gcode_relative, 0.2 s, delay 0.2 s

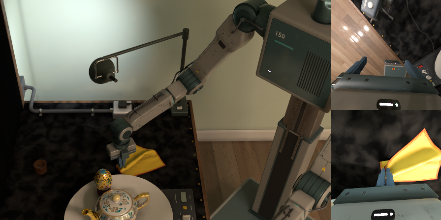R 494 -473 34, 0 0 -100, -93 38 0, 2. L 725 240 236, 0 0 -100, 0 -100 0, 110. Camera 1374 432 1543, -57 -45 -69, -66 75 6

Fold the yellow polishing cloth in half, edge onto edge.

T1 G91 G1 X0.8 Y0.6 Z2.1 A-5.2 B1.8 C-0.1 S3.4
